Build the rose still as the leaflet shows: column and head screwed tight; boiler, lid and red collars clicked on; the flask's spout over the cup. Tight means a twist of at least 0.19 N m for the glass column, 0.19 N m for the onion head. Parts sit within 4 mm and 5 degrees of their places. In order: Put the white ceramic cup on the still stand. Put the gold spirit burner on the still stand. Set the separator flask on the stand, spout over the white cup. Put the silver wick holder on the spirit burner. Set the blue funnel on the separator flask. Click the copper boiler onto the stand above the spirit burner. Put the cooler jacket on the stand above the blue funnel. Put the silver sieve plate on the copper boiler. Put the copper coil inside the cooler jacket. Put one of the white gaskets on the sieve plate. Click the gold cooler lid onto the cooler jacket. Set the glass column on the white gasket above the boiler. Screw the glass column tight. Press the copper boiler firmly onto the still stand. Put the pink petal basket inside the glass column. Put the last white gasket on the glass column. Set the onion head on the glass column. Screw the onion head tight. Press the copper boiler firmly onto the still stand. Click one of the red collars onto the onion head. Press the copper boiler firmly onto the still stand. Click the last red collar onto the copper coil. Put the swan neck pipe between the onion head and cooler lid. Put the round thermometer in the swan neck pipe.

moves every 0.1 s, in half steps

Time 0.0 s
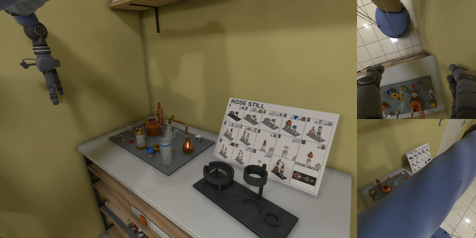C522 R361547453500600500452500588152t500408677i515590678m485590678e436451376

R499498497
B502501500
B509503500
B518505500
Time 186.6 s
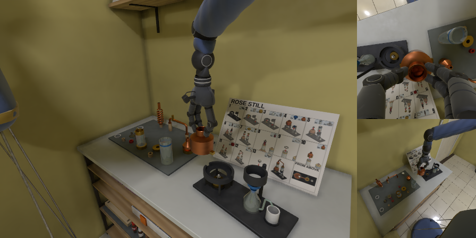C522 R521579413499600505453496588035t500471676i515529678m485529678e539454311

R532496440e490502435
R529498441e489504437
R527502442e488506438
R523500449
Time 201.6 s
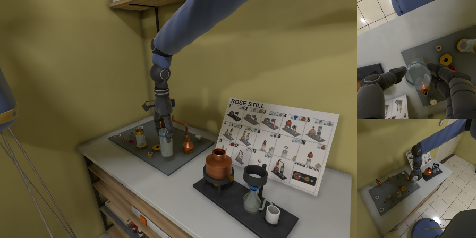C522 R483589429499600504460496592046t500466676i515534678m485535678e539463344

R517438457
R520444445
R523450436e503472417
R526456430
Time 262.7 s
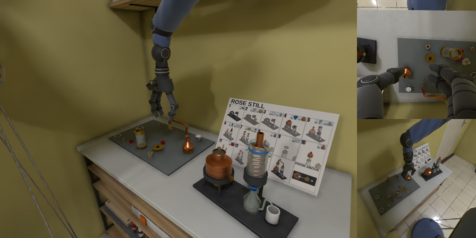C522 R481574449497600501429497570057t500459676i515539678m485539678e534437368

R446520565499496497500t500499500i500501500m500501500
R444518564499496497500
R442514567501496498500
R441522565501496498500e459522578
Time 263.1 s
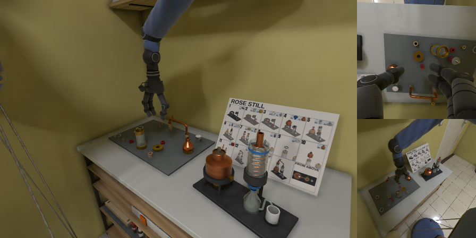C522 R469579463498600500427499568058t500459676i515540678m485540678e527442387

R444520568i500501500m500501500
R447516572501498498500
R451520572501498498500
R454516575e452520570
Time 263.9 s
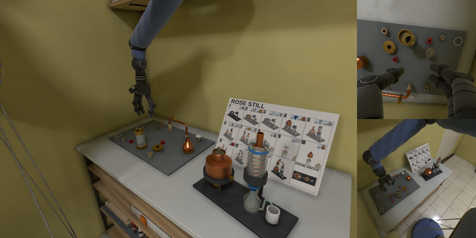C522 R450588495500600500425500566059t500459676i515540678m485540678e505450418

R458516580e439520561
R458516580e438522558
R458516575e438524554
R461518574e434526552
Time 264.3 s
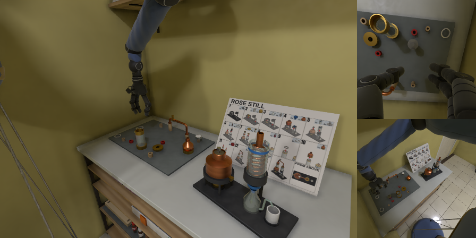C522 R441592512500600500425500566059t500459676i515540678m485540678e492455432

R462520573e430526550
R464526565e430530546
R468528556e436530540
R472526547e444528532
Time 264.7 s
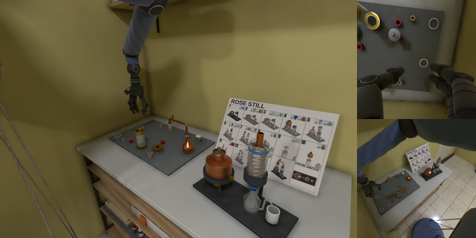C522 R434597526500600500425500566059t500459676i515540678m485540678e477460442

R479524534e453526523
R487518522
R492514512
R495510502
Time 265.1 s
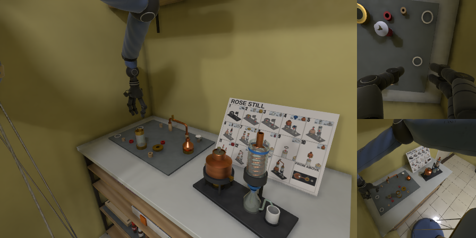C522 R431602532500600500425500566059t500459676i515540678m485540678e470464445

hold
hold
Rt500499500
Rt500492503i500507502m500507502
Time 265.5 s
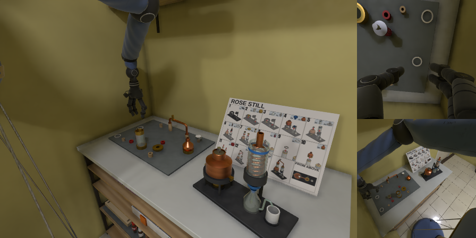C522 R431603532500600500425500566059t500459676i515540678m485540678e470464445

Rt500478505i500520504m500519504
Rt500459502i500537502m500537502
Rt500459498i500538499m500538499
Rt500473496
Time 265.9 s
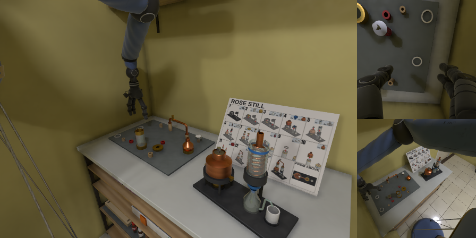C522 R431603532500600500425500566129t500422680i515573682m485573681e470464445

Rt500487497i500517497m500518497
Rt500493498i500509498m500509498
hold
Rt500503499i500497499m500496499
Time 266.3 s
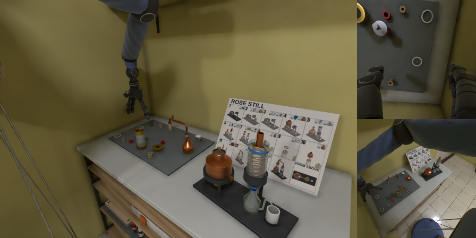C522 R431603532500600500425500566152t500407677i515590678m485590678e470464445

R498502499t500505502i500498501m500498501
R497508501t500512504i500492503m500492503
R497516501t500505500i500495500m500494500
R497520501t500508498i500491499m500490499
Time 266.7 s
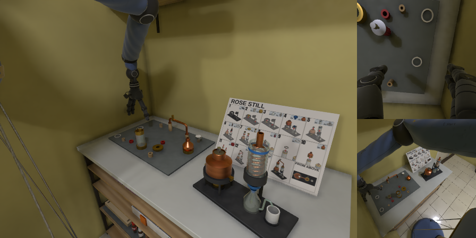C522 R431605532500600500425500566144t500417679i515583680m485583680e469465445

R498524499t500505497i500493498m500493498
R496528498t500507499i500492499m500492499
R496530498t500507499i500490499m500490499
R496528498t500507500i500489500m500489500
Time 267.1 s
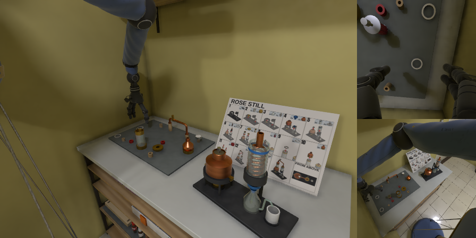C522 R431611532500600500425500566126t500424677i515573678m485572678e466470445

R498524499t500507500i500489500m500489500
R498520499t500507500i500488500m500488500
R498514499t500507500i500489500m500488500
R496508498t500508500i500489500m500488500
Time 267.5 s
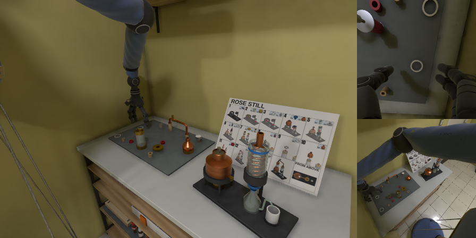C522 R431616532500600500425500566103t500433677i515559678m485558678e464473445

R498502499t500508500i500488500m500488499
Rt500509500i500488496m500488494
Rt500509500i500488491m500488489
Rt500509500i500488485m500487484
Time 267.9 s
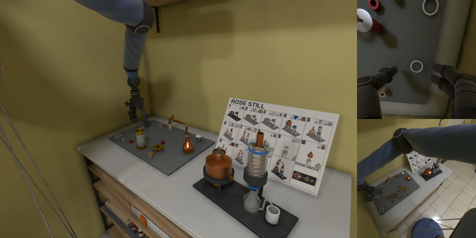C522 R431617532500600500425500566078t500443677i515544675m485542673e464474445

Rt500509500i500490486m500496493
Rt500511493i500496493m500497493
Rt500512488i500497496m500498496
Rt500512484i500499498
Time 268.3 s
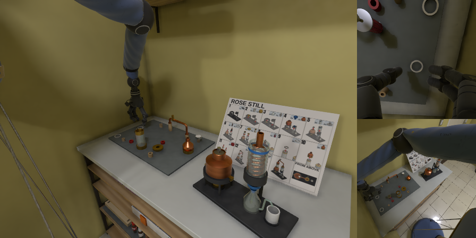C522 R431617532500600500425500566056t500456671i515535662m485535662e464474445

Rt500511492i500497497m500497498
Rt500509501i500493497m500493498
Rt500498503i500501500m500501500
Rt500499496i500502501m500502501
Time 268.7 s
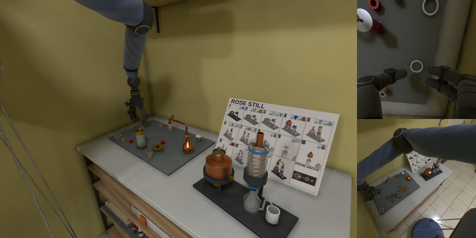C522 R431617532500600500425500566040t500467665i515530659m485530659e464474445

Rt500497495
Rt500500495
Rm500499500
R498504499t500501499i500498499m500498499
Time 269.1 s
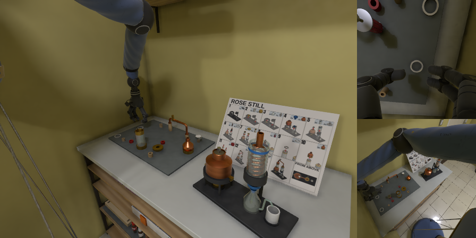C522 R431617532500600500425500566046t500465659i515533660m485533660e464474445

R498512499t500502499i500499500m500499500
R498520499i500498499m500498499
R498524499499500497500i500499500m500499500e471518510
R496528500t500501500e465520512
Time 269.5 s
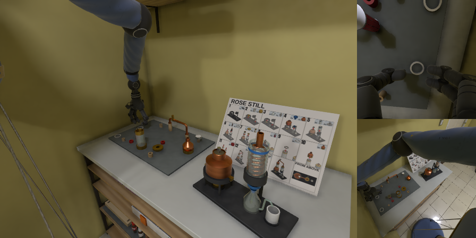C522 R431622532501600500425501566042t500466659i515531659m485531660e462476446

R496526500499500497500t500501500i500501500
R498522499t500503499i500499500m500499500
R497514501t500501500
R498506499
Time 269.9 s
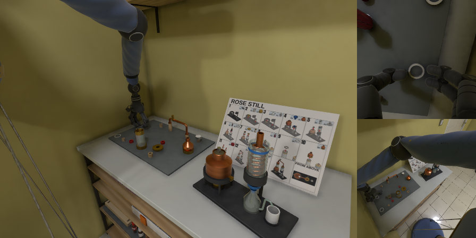C522 R431626533501600499425502566040t500468658i515531659m485531660e457480447

Ri500499501
hold
hold
R496498498
R496502498
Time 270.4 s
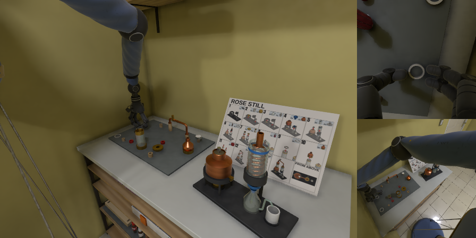C522 R431626532502600499425502566040t500468658i515530660m485531660e457480447

R498504499
R500502500
R498500499
R499502497
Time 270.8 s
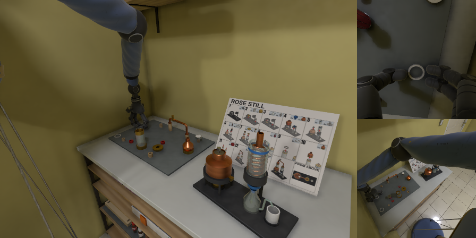C522 R431627532502600499425502566040t500468658i515530660m485531660e457481447

R499502497
hold
R498500499
hold
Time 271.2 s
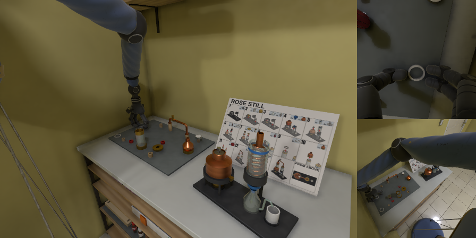C522 R431628532502600499425502566040t500468658i515530660m485531660e456481447

R498500499
R498500499
hold
R499500497i500501500
hold
R498500499
R498498499
Rm500500501
Ri500501501
hold
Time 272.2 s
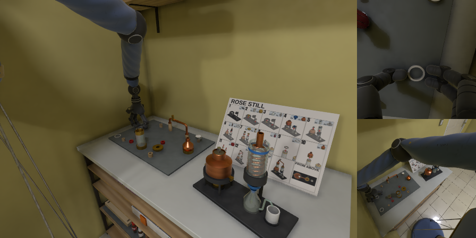C522 R431628532501600500425501566040t500468659i515530660m485530660e456482447

Ri500501501
hold
Rm500501500
R499500497502500501500
hold
R499498497501500503500
